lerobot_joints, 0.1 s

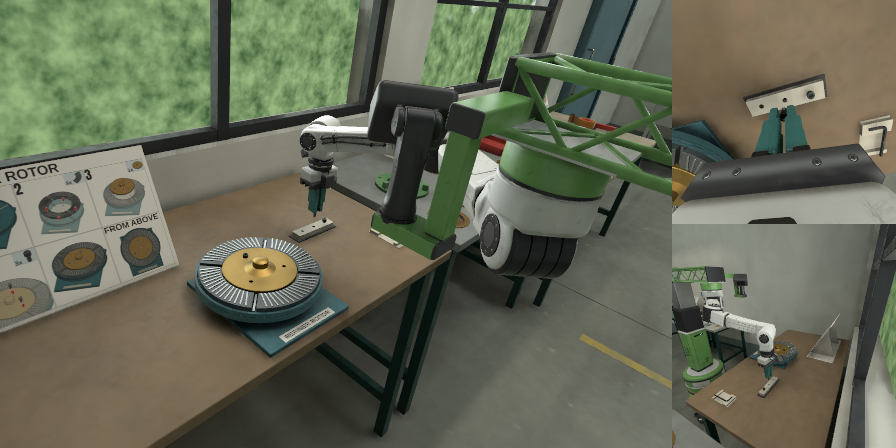R joints 45 91 -105 65 98 -77 -155, 957 -224 84, 0 0 -100, -10 -99 0, 11. Torso joints 417. Base. Camera 169 664 700, 54 -68 -49, -73 -67 13
{"j1.pos": 44.7, "j2.pos": 91.2, "j3.pos": -104.6, "j4.pos": 65.0, "j5.pos": 97.5, "j6.pos": -77.4, "j7.pos": -154.8, "grip.pos": 11, "t1.pos": 417.3, "forward.pos": 0.0, "left.pos": 0.0, "turn_left.pos": 0.0}

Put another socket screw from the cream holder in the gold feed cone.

{"j1.pos": 46.3, "j2.pos": 94.9, "j3.pos": -103.0, "j4.pos": 70.6, "j5.pos": 99.2, "j6.pos": -79.5, "j7.pos": -153.8, "grip.pos": 7, "t1.pos": 414.6, "forward.pos": 0.1, "left.pos": 0.1, "turn_left.pos": 0.0}
